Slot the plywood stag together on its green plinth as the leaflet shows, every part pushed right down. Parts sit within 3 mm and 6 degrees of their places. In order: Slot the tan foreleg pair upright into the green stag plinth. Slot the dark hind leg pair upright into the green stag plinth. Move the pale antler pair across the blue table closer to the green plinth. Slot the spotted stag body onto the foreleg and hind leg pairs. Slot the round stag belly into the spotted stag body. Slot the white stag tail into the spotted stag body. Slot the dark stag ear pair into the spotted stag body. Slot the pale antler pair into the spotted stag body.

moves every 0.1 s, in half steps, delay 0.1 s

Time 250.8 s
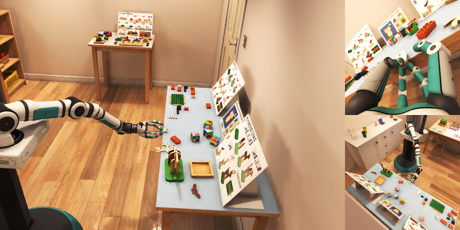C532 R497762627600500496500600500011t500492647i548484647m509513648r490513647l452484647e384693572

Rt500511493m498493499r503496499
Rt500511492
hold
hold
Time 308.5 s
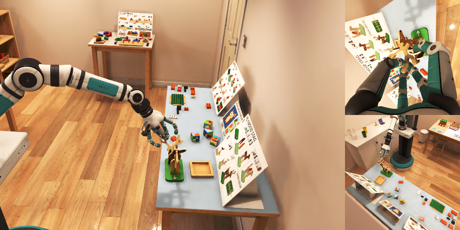C532 R505696521556583504475513596007t500494646i548484647m507513651r493512651l452484647e377611490

R523484475535514494500
R519492473527510493500
R510502482517506495500
R504510487510504496500
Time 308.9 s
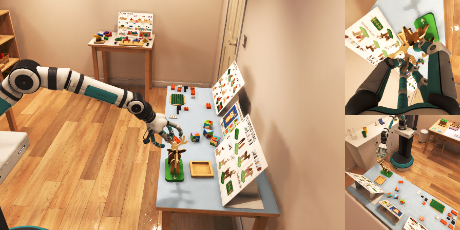C532 R510694516561578518484490598007t500494646i548484647m507513651r493512651l452484647e378610484

R500508494
R500500497501502499500
hold
hold
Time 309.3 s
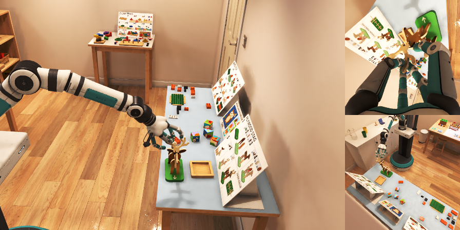C532 R511695516562576519485487598007t500494646i548484647m507513651r493512651l452484647e379610483

R497498497
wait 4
R497500497506494500500
R499504496513488499500
R502506493516486496500
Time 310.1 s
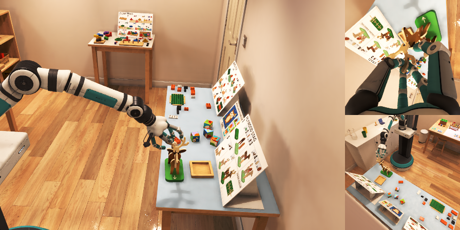C532 R511696516562576521484486598007t500494646i548484647m507513651r493512651l452484647e379611483

R500504494513488496500
R499502496509494497500
R499498499
hold
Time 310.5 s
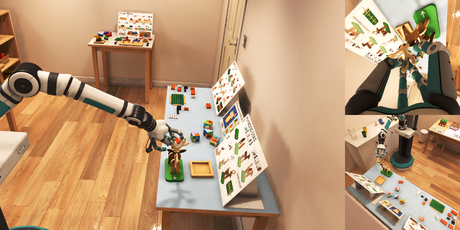C532 R512697515561572533476477594007t500494646i548484647m507513651r493512651l452484647e380611480

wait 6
R497498497
R497500497
R497506497
R497512497
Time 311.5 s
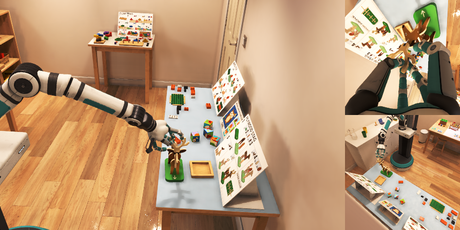C532 R512697515561572533476477594007t500494646i548484647m507513651r493512651l452484647e380611480

R497514497
R499514496
R500514497
R499514499
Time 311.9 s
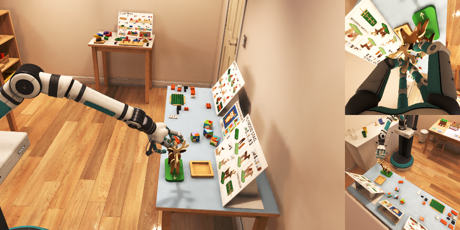C532 R512701515561572533476477594007t500494646i548484647m507513651r493512651l452484647e382613480

R497514497
R497512497
R497508497
hold
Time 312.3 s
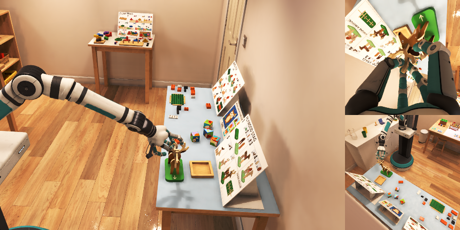C532 R512704515561572533476477594007t500494646i548484647m507513651r493512651l452484647e382614480

R497500500
hold
hold
hold
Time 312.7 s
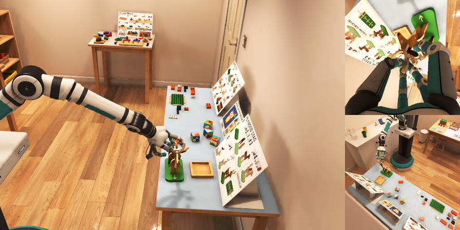C532 R512705515561572533476477594007t500494646i548484647m507513651r493512651l452484647e383614480

Rt500488502m505505501r495505501
hold
Rt500488502m505505501r495505501
Rt500493500m505505500r495505500
Rt500500499m504505500r496505500
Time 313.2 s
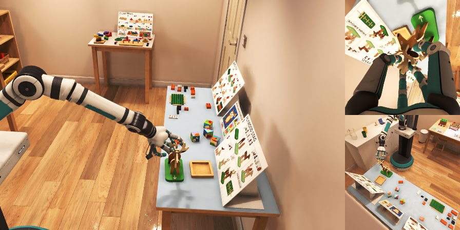C532 R512705515561572533476477594023t500482647i548484647m512517651r488517652l452484647e383614480

Rm504505500r496505500
Rt500503500m504506500r496506500
Rm504505499r496506499
Rm504505499r496506499
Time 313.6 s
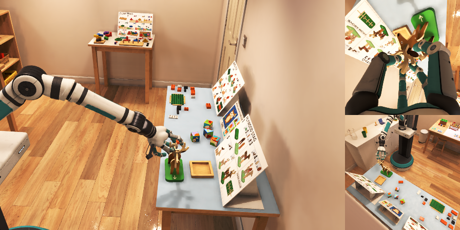C532 R512705515561572533476477594033t500483647i548484647m516523651r484523651l452484647e383614480

Rm504505499r496505499
Rm502502499r498502499
Rm500500498r500500498
R497494497m499498498r501498498
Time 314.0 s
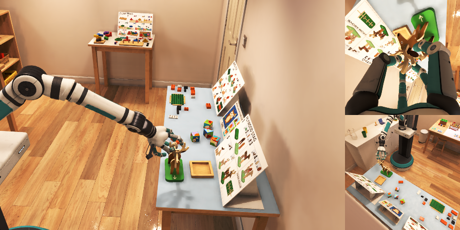C532 R512705515561572533476477594040t500484647i548484647m520527650r480527650l452484647e383614480

R497478497m498498498r501498498
R497460497r501498498
R497450497
R499446496
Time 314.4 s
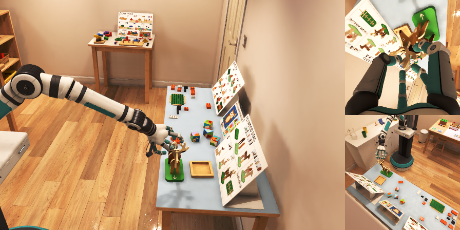C532 R512701515561572533476477594036t500484647i548484647m518525647r482525647l452484647e381612480

R499446496
R496446496
R480448488
R464448480
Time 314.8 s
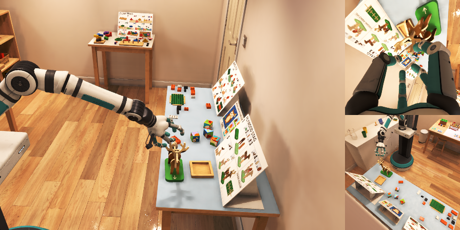C532 R511689515561572533476477594035t500484647i548484647m518525647r482524647l452484647e378609479

R457448475
R457450475
R455452477
R458454479
